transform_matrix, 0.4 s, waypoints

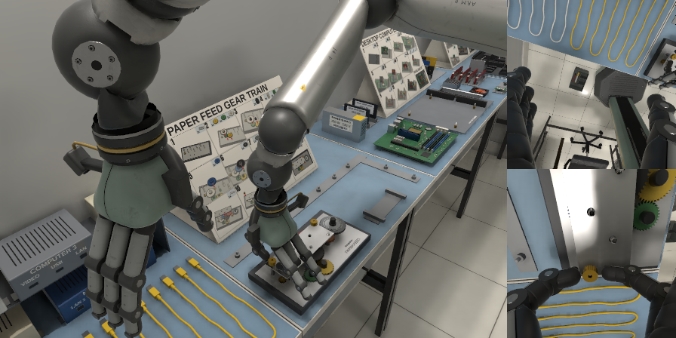R 479 79 855, 0 0 -100, -97 25 0, 21, tips 0 -21 129, 23 102 129, 0 18 131, -23 103 129. L 474 341 1119, 0 0 -100, 0 -100 0, 126, tips 0 76 145, 23 -74 147, 0 -74 147, -23 -74 147. Base. Camera 233 533 1426, 44 -71 -55, -87 -49 -5
right matrix: -0.246 -0.969 -0.004 0.479 -0.969 0.246 -0.001 0.079 0.002 0.004 -1.000 0.855; gripper: 0.021; thumb: 0.000 -0.021 0.129; index: 0.023 0.102 0.129; middle: 0.000 0.018 0.131; ring: -0.023 0.103 0.129
left matrix: 1.000 0.000 -0.003 0.474 0.000 -1.000 -0.002 0.341 -0.003 0.002 -1.000 1.119; gripper: 0.126; thumb: 0.000 0.076 0.145; index: 0.023 -0.074 0.147; middle: 0.000 -0.074 0.147; ring: -0.023 -0.074 0.147
base: 0.000 0.000 0.000

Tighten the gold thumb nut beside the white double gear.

right matrix: -0.117 -0.993 -0.005 0.478 -0.993 0.117 -0.003 0.079 0.003 0.005 -1.000 0.855; thumb: 0.000 -0.020 0.129; index: 0.023 0.102 0.130; middle: 0.000 0.017 0.131
left matrix: 1.000 0.000 -0.002 0.474 0.000 -1.000 -0.001 0.341 -0.002 0.001 -1.000 1.120
